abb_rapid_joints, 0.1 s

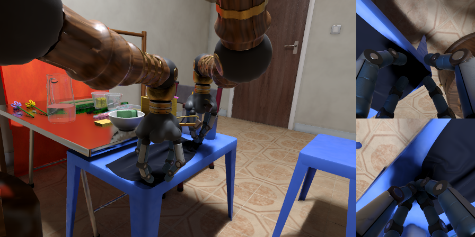R joints 38 37 -42 62 24 -91 -47, 746 -434 506, 0 0 -100, 71 71 0, 0, tips 0 -6 181, 12 0 180, 0 11 180, -10 2 180. L joints -88 45 77 69 -44 -83 71, 500 -259 484, 0 0 -100, -65 -76 -1, 50, tips 0 35 179, 36 0 178, 0 -35 179, -35 0 179. Torso joints 180. Camera -122 -215 805, 96 -14 -25, -14 -99 5
T_ROB_R: MoveAbsJ [38.1,37.4,-42.2,61.9,23.8,-91.0,-46.6], vmax, fine, tool0;
T_ROB_R: g_MoveTo 0.0;
T_ROB_R: Set_thumb [0.0,-6.2,181.1];
T_ROB_R: Set_index [12.0,0.1,180.3];
T_ROB_R: Set_middle [-0.3,11.4,180.3];
T_ROB_R: Set_ring [-10.2,1.7,179.6];
T_ROB_L: MoveAbsJ [-88.2,44.7,77.1,68.6,-43.8,-83.2,71.4], vmax, fine, tool0;
T_ROB_L: g_MoveTo 50.4;
T_ROB_L: Set_thumb [0.0,35.0,178.8];
T_ROB_L: Set_index [35.6,-0.3,178.4];
T_ROB_L: Set_middle [-0.2,-34.9,179.0];
T_ROB_L: Set_ring [-34.8,0.0,178.6];
Set_torso [180.1];

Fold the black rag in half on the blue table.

T_ROB_R: Set_thumb [0.0,20.6,163.1];
T_ROB_R: Set_index [-23.6,-0.2,154.6];
T_ROB_R: Set_middle [0.1,-23.8,154.6];
T_ROB_R: Set_ring [23.8,-0.4,154.5];
T_ROB_L: MoveAbsJ [-87.9,45.1,78.1,67.6,-44.6,-82.0,71.2], vmax, fine, tool0;
T_ROB_L: g_MoveTo 50.2;
T_ROB_L: Set_thumb [0.0,35.5,179.2];
T_ROB_L: Set_index [36.2,-0.4,178.4];
T_ROB_L: Set_middle [-1.0,-35.6,179.1];
T_ROB_L: Set_ring [-34.7,-0.2,178.7];
